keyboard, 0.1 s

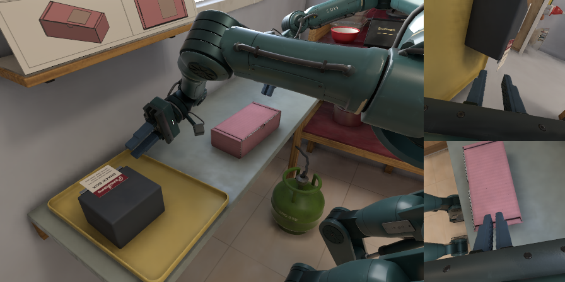R 159 367 775, -38 81 -44, -77 -1 64, 7. L -184 382 517, -61 32 -72, -11 -94 -33, 26. Base. Camera 475, -1 58 82, 100 2 0

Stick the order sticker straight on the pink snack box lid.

R> a2 r1 s2 x6 L> a5 f2 s5 k2 e1
